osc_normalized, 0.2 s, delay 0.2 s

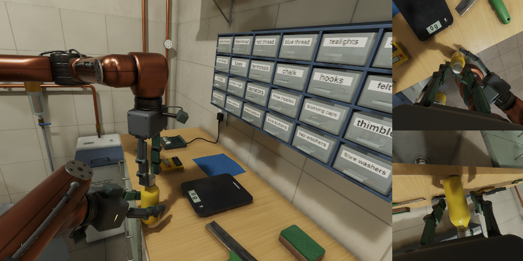R 615 -76 62, 75 42 -50, -49 87 0, 74. L 619 -77 166, 0 0 -100, -68 -74 0, 46. Camera 522 -536 484, 41 83 -38, 91 -41 8

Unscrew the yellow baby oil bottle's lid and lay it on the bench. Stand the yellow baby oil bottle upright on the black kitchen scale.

[0.001, -0.002, -0.002, -0.003, 0.004, 0.003, -0.08, 0.000, 0.001, 0.000, 0.000, 0.000, 0.000, 0.34]
